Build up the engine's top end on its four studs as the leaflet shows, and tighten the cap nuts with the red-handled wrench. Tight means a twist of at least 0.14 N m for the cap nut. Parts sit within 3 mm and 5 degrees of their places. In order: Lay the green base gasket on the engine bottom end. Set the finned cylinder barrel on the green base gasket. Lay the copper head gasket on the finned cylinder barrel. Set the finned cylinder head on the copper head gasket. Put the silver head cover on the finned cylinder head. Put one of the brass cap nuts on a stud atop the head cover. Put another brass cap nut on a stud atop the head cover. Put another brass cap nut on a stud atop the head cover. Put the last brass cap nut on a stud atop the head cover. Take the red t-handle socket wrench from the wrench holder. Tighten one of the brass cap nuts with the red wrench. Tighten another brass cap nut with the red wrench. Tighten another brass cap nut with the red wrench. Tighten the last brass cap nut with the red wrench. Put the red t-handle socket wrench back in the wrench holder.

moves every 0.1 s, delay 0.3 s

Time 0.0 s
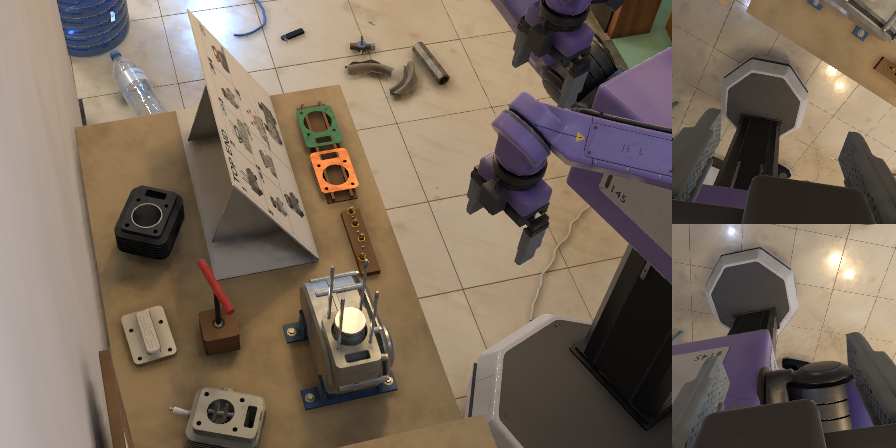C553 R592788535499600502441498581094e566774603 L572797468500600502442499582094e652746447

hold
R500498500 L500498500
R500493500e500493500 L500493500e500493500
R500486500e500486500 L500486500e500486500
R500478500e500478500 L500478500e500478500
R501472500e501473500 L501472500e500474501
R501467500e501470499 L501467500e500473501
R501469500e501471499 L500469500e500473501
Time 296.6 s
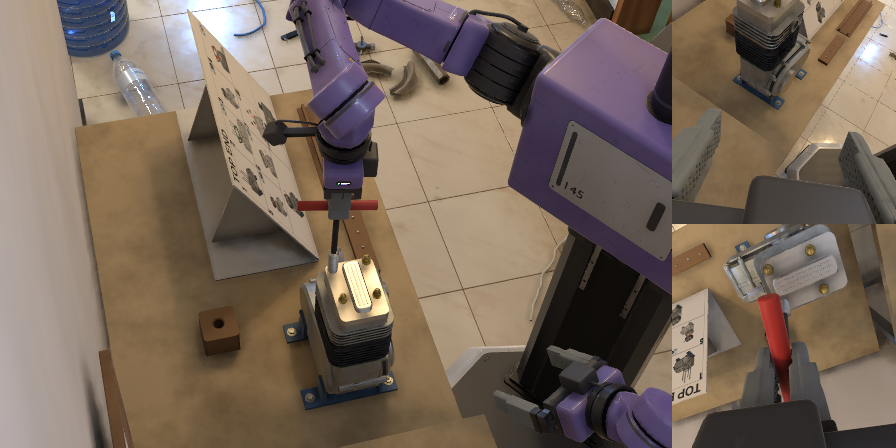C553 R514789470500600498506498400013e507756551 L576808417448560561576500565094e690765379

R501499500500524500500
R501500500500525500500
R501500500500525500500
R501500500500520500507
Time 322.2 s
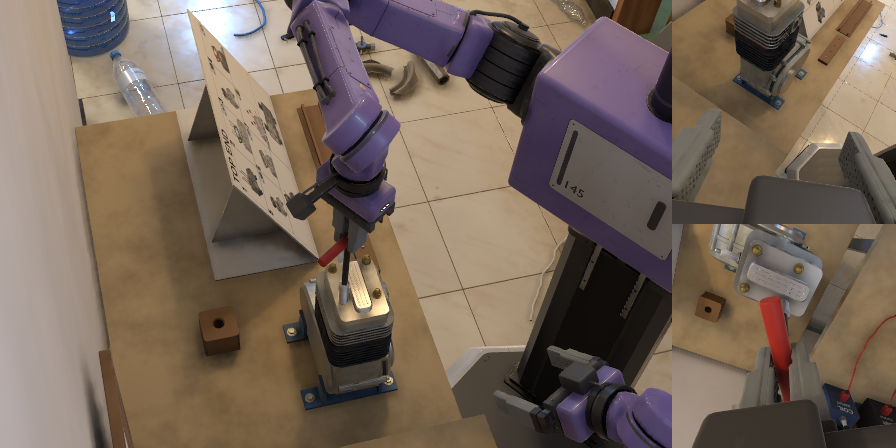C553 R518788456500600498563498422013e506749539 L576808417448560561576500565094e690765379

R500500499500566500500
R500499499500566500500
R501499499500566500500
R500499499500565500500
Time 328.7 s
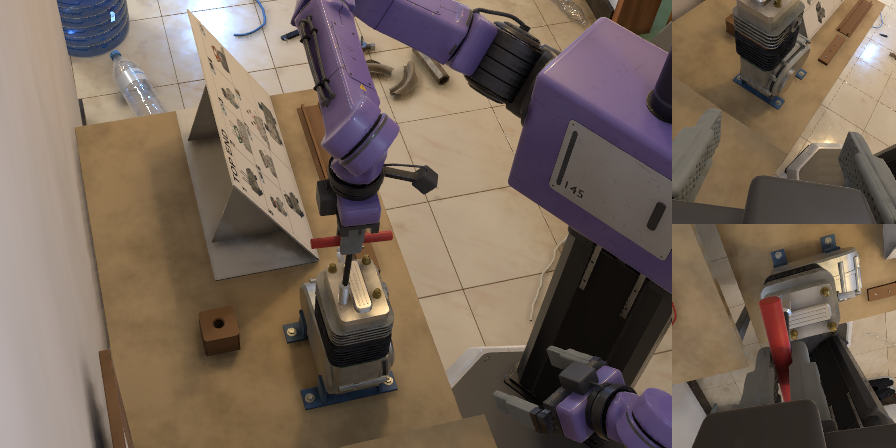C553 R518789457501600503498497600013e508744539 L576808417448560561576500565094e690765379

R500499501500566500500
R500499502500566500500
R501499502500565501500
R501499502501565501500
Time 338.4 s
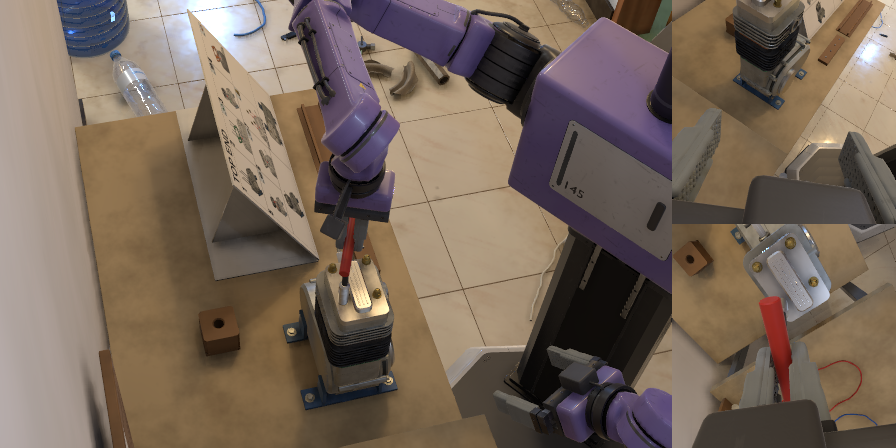C553 R519788456502600498595498469013e506748539 L576808417448560561576500565094e690765379

R502500501501566500500
R502500501501566500500
R502500501500566500500
R502500500500565500500
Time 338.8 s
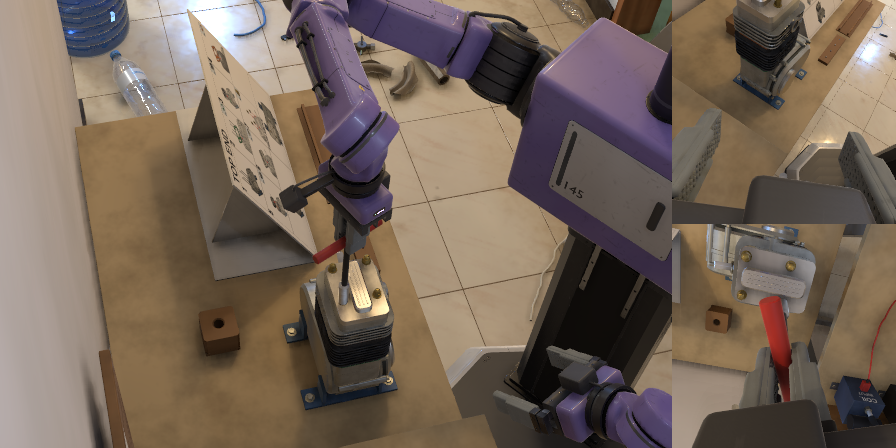C553 R518788456500600498547498412013e506749538 L576808417448560561576500565094e690765379

R501501500500565500500
R501501500500565499500
R500500500500566500500
R500500500500566500500
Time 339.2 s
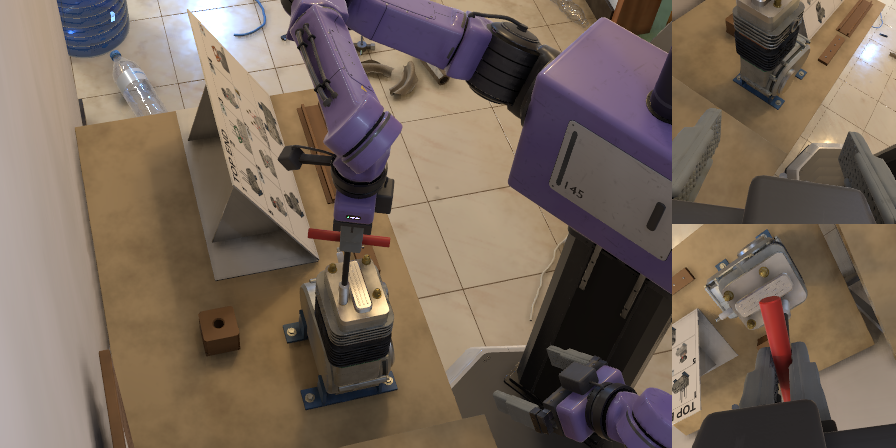C553 R518788456498600498482498402013e505750538 L576808417448560561576500565094e690765379

R499500499500566500500
R499500500500564500500e497509497
R499500500501555500500
R499500501501543500500
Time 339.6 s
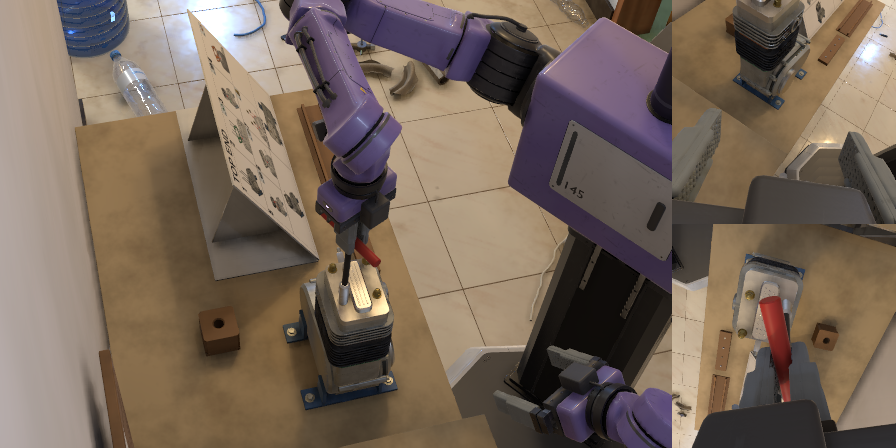C553 R518789456498600499414498450013e505752537 L576808417448560561576500565094e690765379

R500498501
R500497501500508500500
R500494501
R500492501
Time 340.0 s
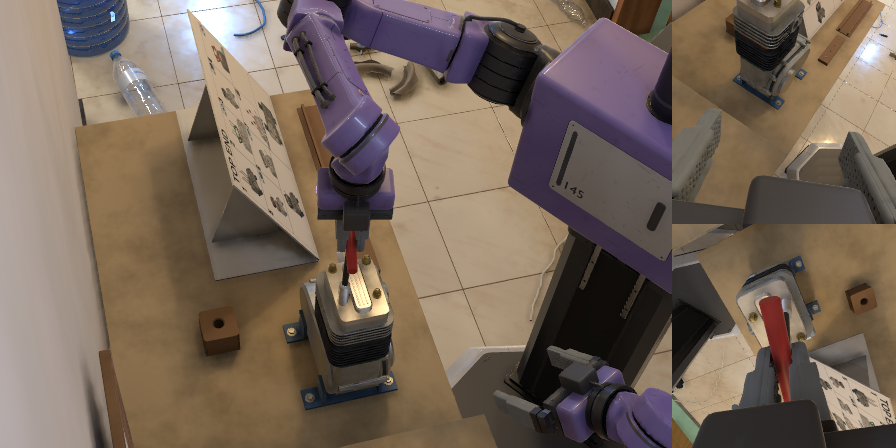C553 R517789457498600501400498502013e504755537 L576808417448560561576500565094e690765379

hold
hold
hold
hold
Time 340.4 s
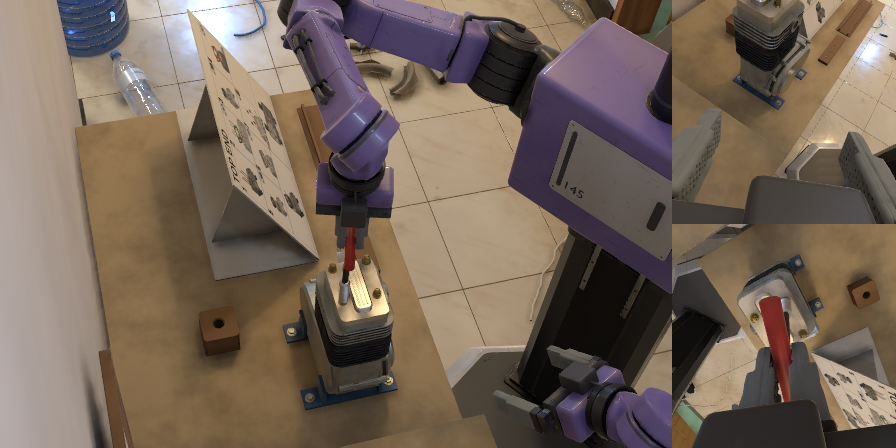C553 R517787457498600501400498502013e504754537 L576808417448560561576500565094e690765379

hold
R501499500500489500500
R502499499500476500500
R502499499500459500500
R502499500500447500500
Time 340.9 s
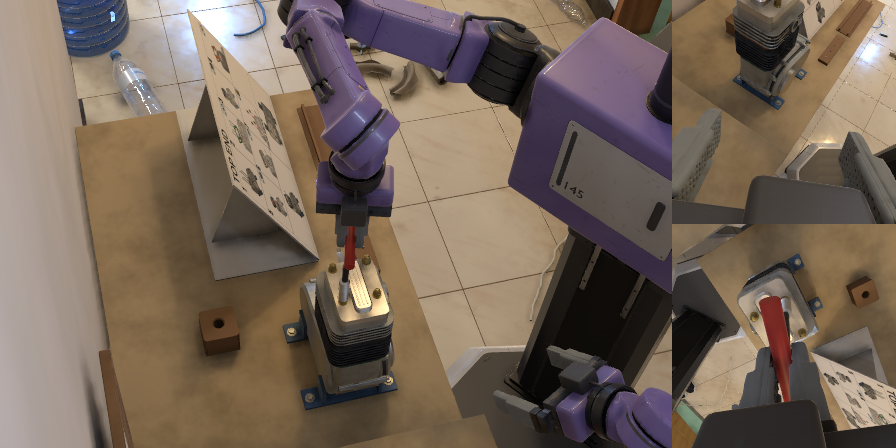C553 R517787457498600501400498499013e504754537 L576808417448560561576500565094e690765379

R502499501500439500500
R502499502500437500500
R502499502500436500500
R501499501499436500500
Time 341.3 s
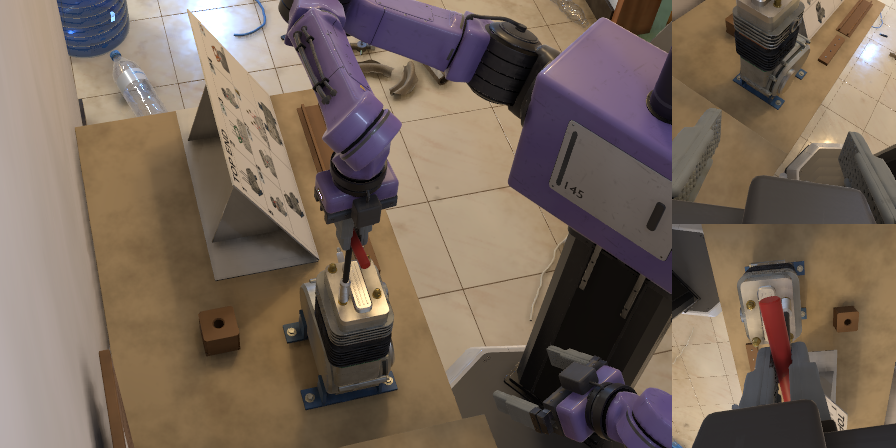C553 R518787457498600500415498447013e505752537 L576808417448560561576500565094e690765379

R500499501499435500500
R499499501500435499500
R499498501500435499500
R499499501500436500500
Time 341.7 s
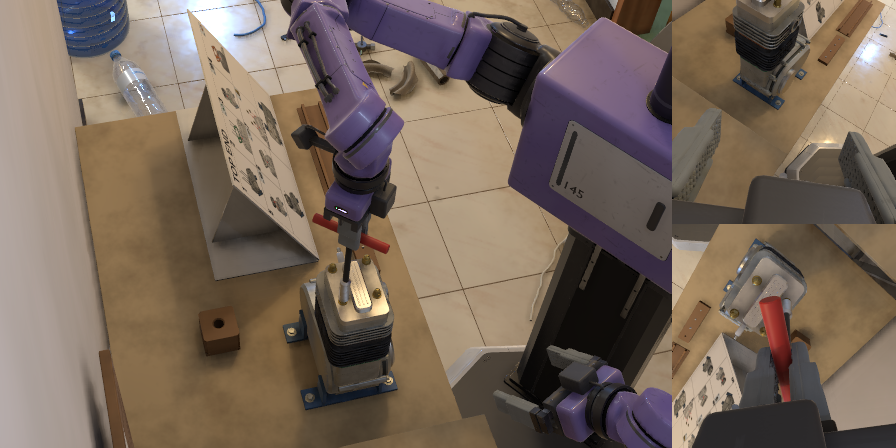C553 R518787456498600498474498403013e506750538 L576808417448560561576500565094e690765379

R499499501499435500500
R499500501500435500500
R499500501500435500500e500499501
R498500500500436500500
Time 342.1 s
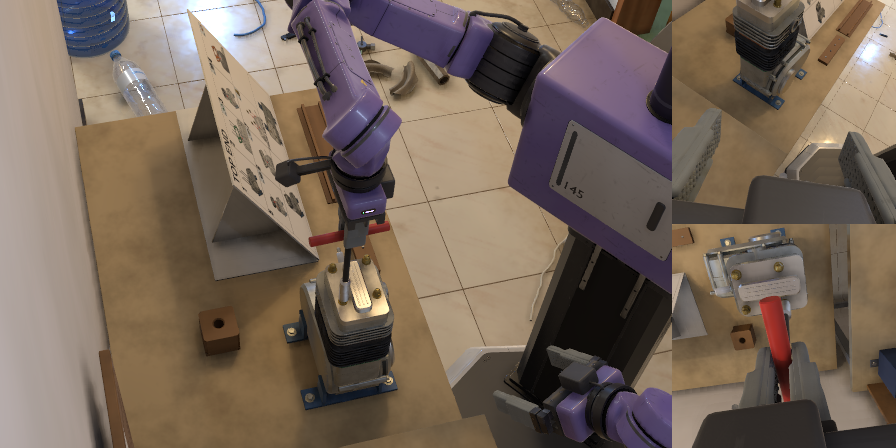C553 R519787456500600498547498412013e506748539 L576808417448560561576500565094e690765379

R498500500500436500500
R498499500500435500500
R498499500500435500500
R499499500500435500500
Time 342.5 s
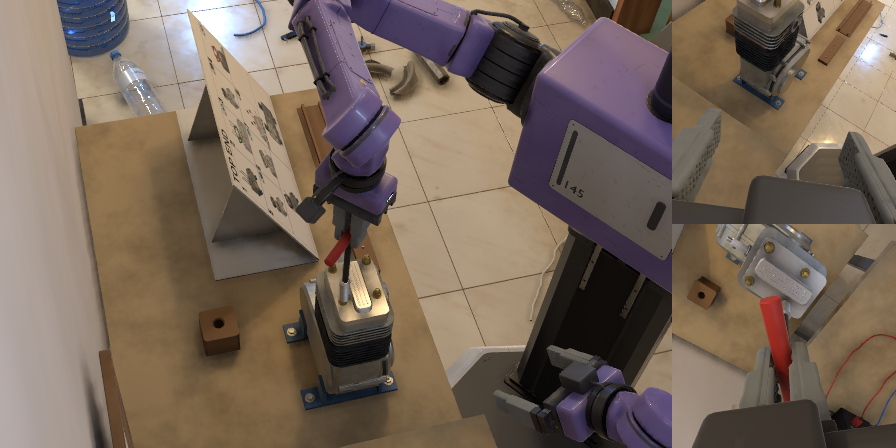C553 R519787457502600499595498468013e507747539 L576808417448560561576500565094e690765379

R500500499500435500500
R500500499500435500500
R501499498500435500500
R501499498500435499500
